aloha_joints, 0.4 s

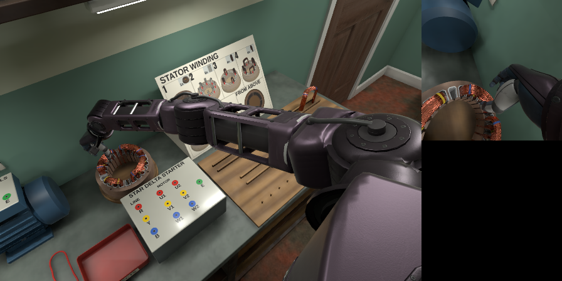R joints 67 21 -69 34 62 -45 3, 694 -209 102, -3 -8 -100, 98 17 -4, 24, tips 13 13 104, 13 62 105, 6 37 60, -8 34 53, -18 34 48. Torso joints 738. Base. Camera 161 58 674, 32 -59 -74, -90 -43 -4
[1.178, 0.362, -1.207, 0.589, 1.088, -0.779, 0.046, 0.30, 0.013, 0.013, 0.104, 0.013, 0.062, 0.105, 0.006, 0.037, 0.060, -0.008, 0.034, 0.053, -0.018, 0.034, 0.048, 0.738, 0.000, 0.000, 0.000]

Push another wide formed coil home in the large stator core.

[1.178, 0.362, -1.207, 0.588, 1.089, -0.780, 0.045, 0.26, 0.013, 0.016, 0.104, 0.013, 0.064, 0.105, 0.006, 0.037, 0.061, -0.008, 0.034, 0.055, -0.018, 0.033, 0.049, 0.738, 0.000, 0.000, 0.000]
